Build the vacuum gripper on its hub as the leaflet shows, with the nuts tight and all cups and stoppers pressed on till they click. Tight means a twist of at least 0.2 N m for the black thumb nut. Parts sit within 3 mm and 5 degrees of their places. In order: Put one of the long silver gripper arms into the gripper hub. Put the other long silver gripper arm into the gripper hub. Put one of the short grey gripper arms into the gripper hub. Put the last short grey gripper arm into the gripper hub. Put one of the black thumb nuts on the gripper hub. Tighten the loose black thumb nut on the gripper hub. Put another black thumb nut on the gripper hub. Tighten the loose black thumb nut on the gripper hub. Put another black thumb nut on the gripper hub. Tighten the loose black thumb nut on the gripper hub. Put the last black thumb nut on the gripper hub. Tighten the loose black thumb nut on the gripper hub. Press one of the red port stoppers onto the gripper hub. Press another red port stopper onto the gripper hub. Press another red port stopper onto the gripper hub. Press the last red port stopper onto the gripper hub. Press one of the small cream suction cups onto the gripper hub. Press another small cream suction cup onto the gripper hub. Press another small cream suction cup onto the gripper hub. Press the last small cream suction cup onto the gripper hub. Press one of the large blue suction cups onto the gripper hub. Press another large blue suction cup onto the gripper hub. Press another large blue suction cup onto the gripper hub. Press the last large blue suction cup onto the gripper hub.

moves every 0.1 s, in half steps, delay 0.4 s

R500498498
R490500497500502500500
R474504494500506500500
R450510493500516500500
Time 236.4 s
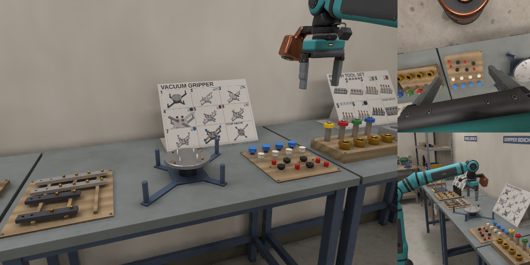C518 R589531447500600500407500463110

R427514489500526500500
R397520487500532500500
R371528486500534500465
R351532484500536500500
R343536484500536500500
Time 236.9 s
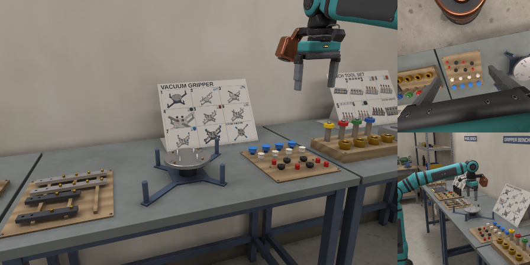C518 R584532447500600500405500468110

R339536482502536502500
R337536482502536502500
R337536482502538502500
R337536484500538502500
R337534484500538502500
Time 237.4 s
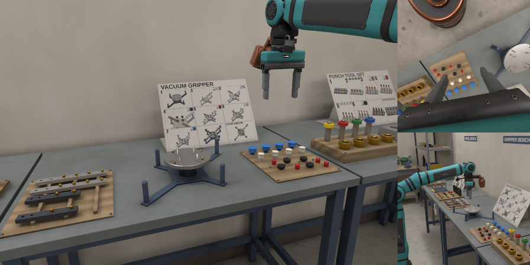C518 R557538444501600500400501492075

R337536484500536502500
R339536482500536502500
R339536484500536502500
R339536484500536502500
R339536484500538502500
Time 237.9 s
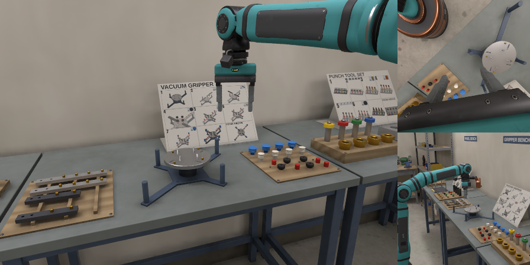C518 R523546440501600500402501519075

R339536484500538502500
R339536484500538502500
R339536484500536502500
R339536484500536502500
R339534484500536502500
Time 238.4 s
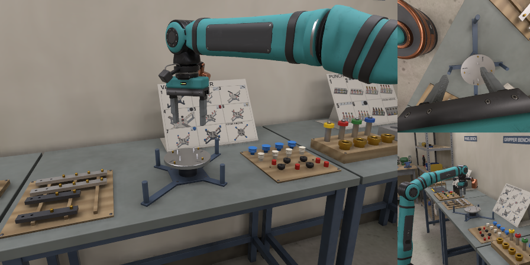C518 R490554437501600500410501544075

R341534484500536502500
R341536484500536502500
R341536484500536502500
R341538484500536502500
R341540484500536502500
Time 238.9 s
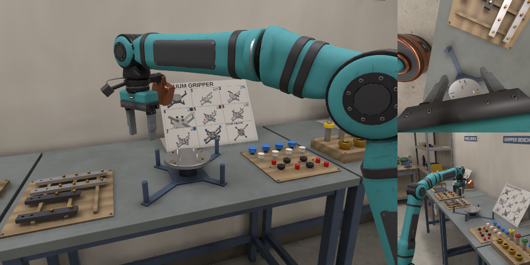C518 R457561433501600500425500566075

R345544484500536502500
R351548484498536502500
R369552486498536502500
R393554487500534500500
R426550491500528500500
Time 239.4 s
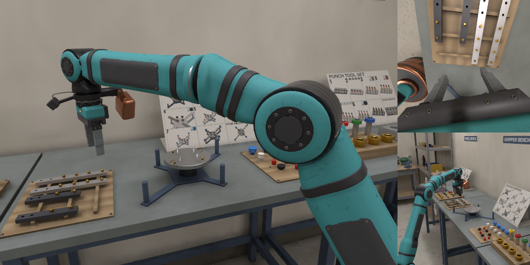C518 R423569429500600501444500583075

R458544493500520502500
R482532497500512502500
hold
hold
hold
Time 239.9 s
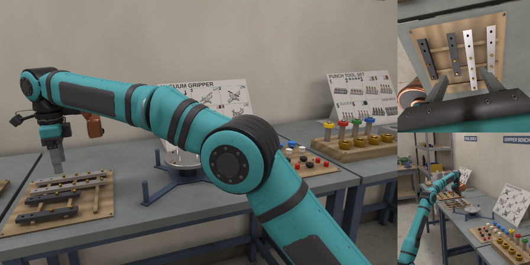C518 R400581427501600500465500594075

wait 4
R504494498
hold
R506494498
hold
hold
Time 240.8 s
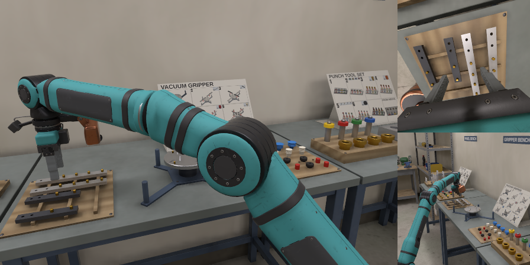C518 R398584426500600500469500595075

hold
R500502504500500500469
R497506510
R495514518500502500500
R493520522
R493526522
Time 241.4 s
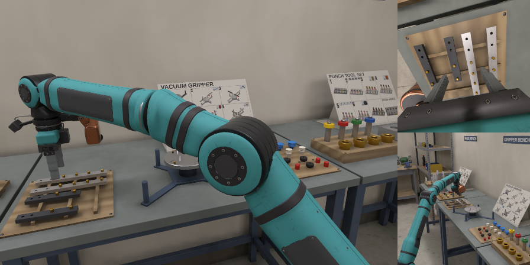C518 R399584426500600500469500595075

R495532520500502500500
R497538514
R499542508
R500544502
R502542500
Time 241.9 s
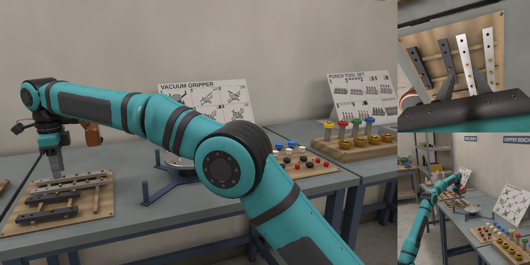C518 R397587430500600500470500595044

R502534500
R502522500
R502512498
hold
hold
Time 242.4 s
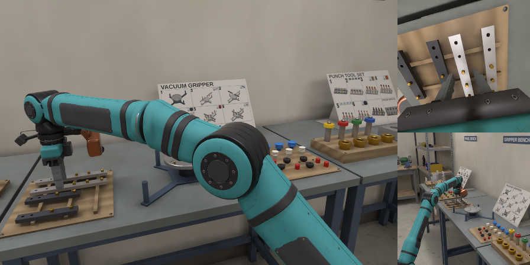C518 R396596432500600500470500595044

R502496498500500502460
R502496500500500502460
R504496500500500500460
hold
R502496498
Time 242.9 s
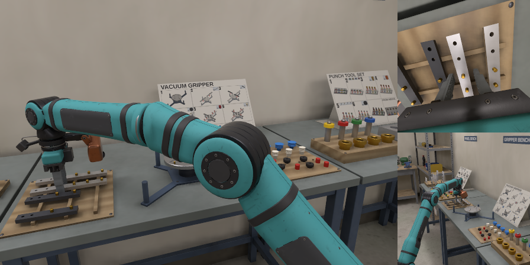C518 R396600432500600500470500595044

R502488498
R502478498
R502464498
R504456498
R504462498
hold
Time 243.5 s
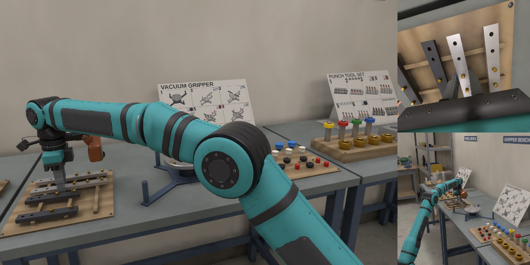C518 R396600432500600500470500595023

hold
hold
hold
R510484503500498500500
R522472507500494500500
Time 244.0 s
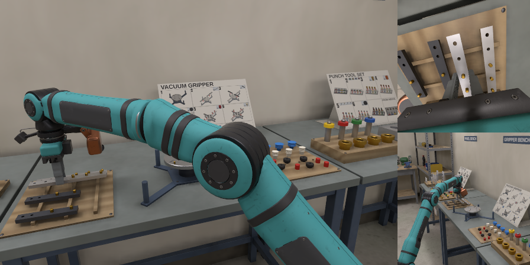C518 R396594432500600500470500595023

R545462517500488500500
R568460526500484500500
R596462540500480500500
R619464550502478500500
R635470555502478500500
R642472559502478500500
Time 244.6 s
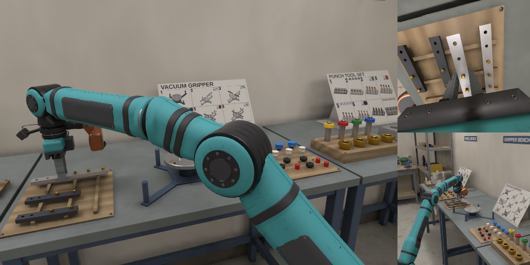C518 R399591433500600500467500595023

R644476559500476500500
R644480559500476500500
R644482559500476500500
R644480559502478498500
R644480559502478498500
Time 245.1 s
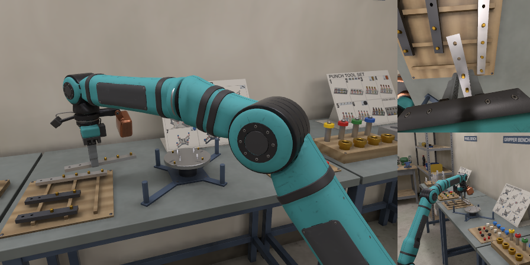C518 R422585443500600500454500589023

R644480559502478498500
R644482559500478500500
R644482559500476500500
R644482559500476500500
R644482559502476498500
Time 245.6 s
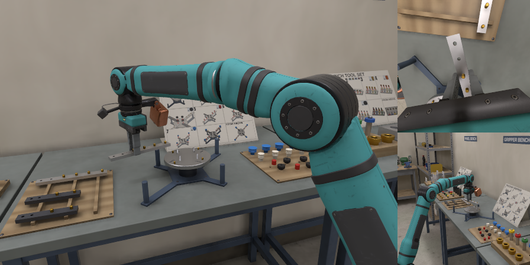C518 R450582456500600500439500579023

R642484559502478498500
R637484557502478498500
R621486550500478500500
R600490540500480500500
R570500529500484498500
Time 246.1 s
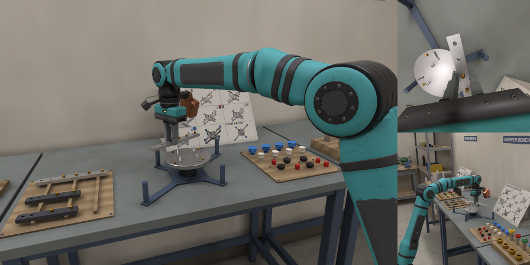C518 R479579470499600500427500568023

R545508517502490498500
R524508508
hold
hold
R502496500500500500500
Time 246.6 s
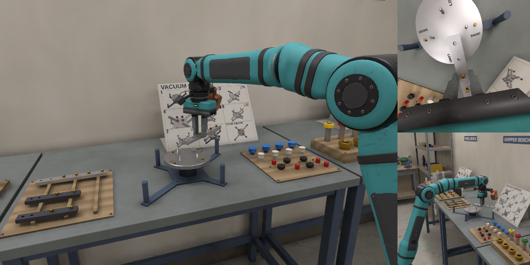C518 R502577480500600500417500556023

hold
hold
R500502498500498500500
R500506498
R500514500
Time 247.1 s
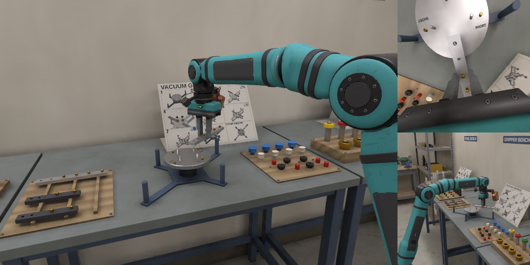C518 R505579481500600500416500555023

R500518500
R502522498
R502524498
R502524498
R502522500
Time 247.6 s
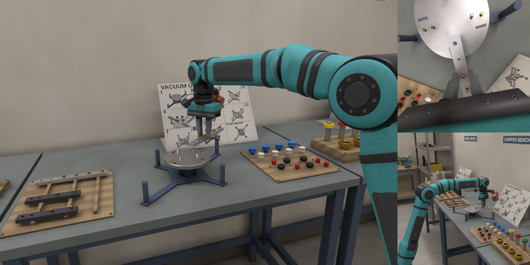C518 R505580481500600500416500554023

R502514498
R502506498
hold
hold
hold
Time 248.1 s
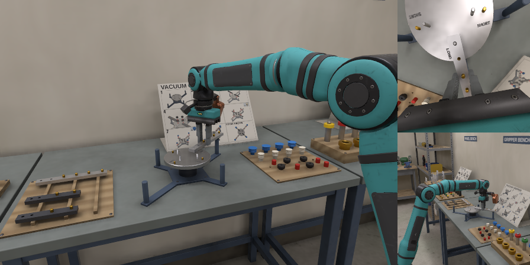C518 R505585481500600500416500554023

hold
R502498498500500500521
hold
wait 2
R502490498
R502476498
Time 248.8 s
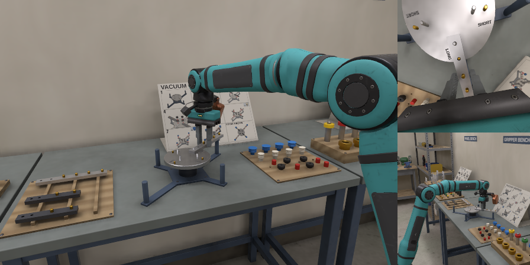C518 R505586481500600500416500554029

R496456498
R486438495500504500500
R457438487500508500500
R415452475500514500500
R380472464500520500500
R360486459500522500500
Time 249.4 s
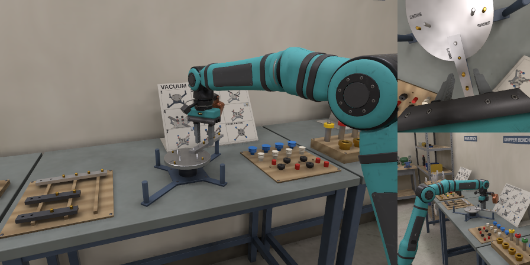C518 R505584481500600500416500554044

R354494457500524502500
R353496454500524502500
R352498456500524502500
R352498456500522502500
R352498456500522502500
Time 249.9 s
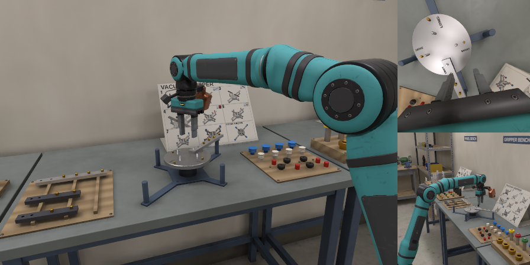C518 R488575476501600500422500562044

R352498456500522500500
R352496456500524500500
R352498456500524502500
R354498457500524502500
R355500455500524502500
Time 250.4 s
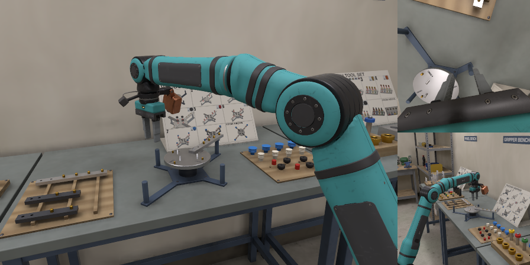C518 R457575467500600500433500574044

R354506457498524502500
R354512457498524502500
R358524459498522500500
R366540459500522500500
R388556465500522500500
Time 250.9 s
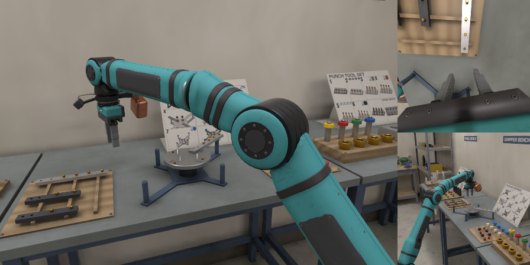C518 R427575458500600501447500585044

R420568473500520502500
R453566485500518502500
R479556491500514502500
R492538495
hold
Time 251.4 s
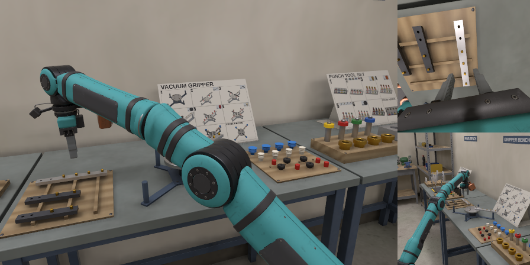C518 R398581449501600500462500592044

hold
hold
hold
hold
R504512500
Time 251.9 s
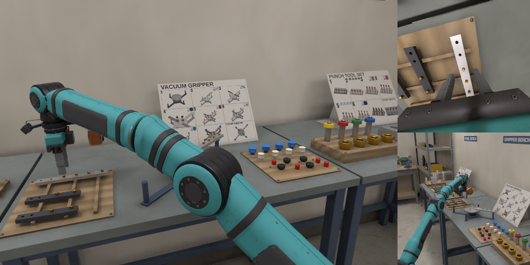C518 R391592447500600500470500595044

R504526500
R504536500498502500500
R502534498
R502524498
R502516498
hold
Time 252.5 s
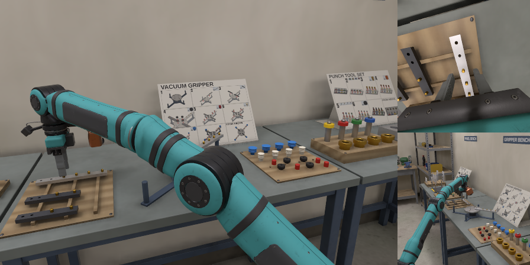C518 R391594447500600500470500595044

hold
hold
R504496498500500500460
R504496498500500500460
R504496498500500500460
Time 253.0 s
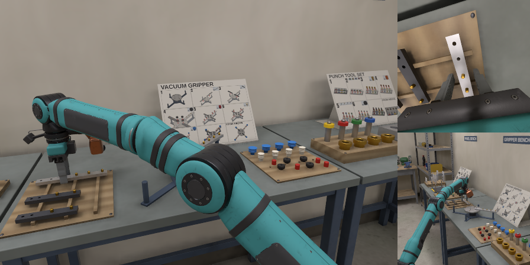C518 R391600447500600499471501596044

R502496498500500500476
hold
R502488498
R504478498
R504464498
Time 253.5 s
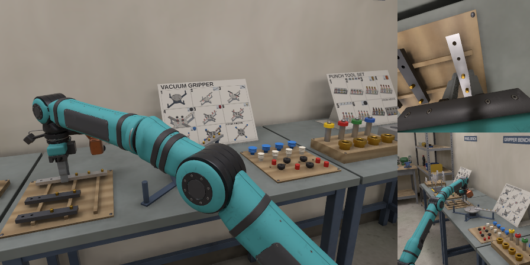C518 R391600447500600499471501596024

R504456498
R502462498
hold
hold
hold
hold
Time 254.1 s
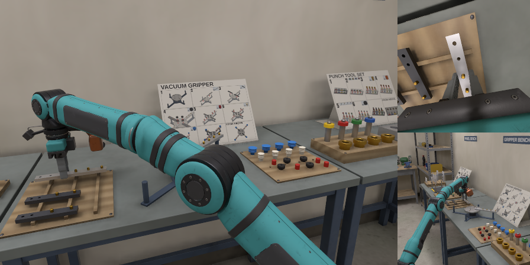C518 R391596447500600499471501596023

R508488499502492500500
R512480499502482500500
R526470496500464500500
R541466493500446500500
R561466490500422500500
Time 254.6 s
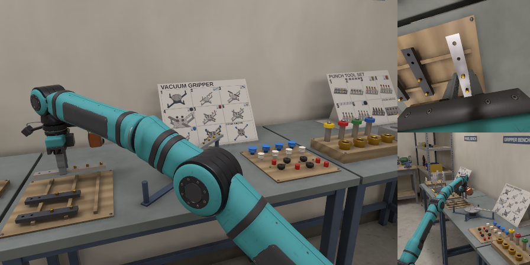C518 R391594447500600499471501596023

R575466487500406500500
R585470485500394502500
R589474484500390500500
R591476482502388502500
R593478484502388500500
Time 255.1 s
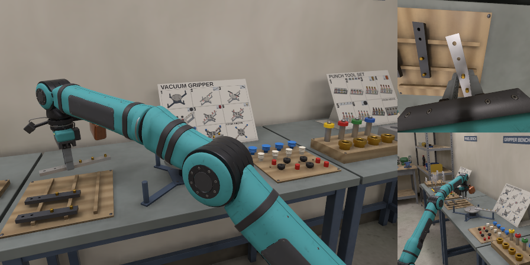C518 R398589447501600499440501580023

R595480484502388500500
R595482484500388500500
R593484484500388500500
R593484484500388500500
R593484484500388500500
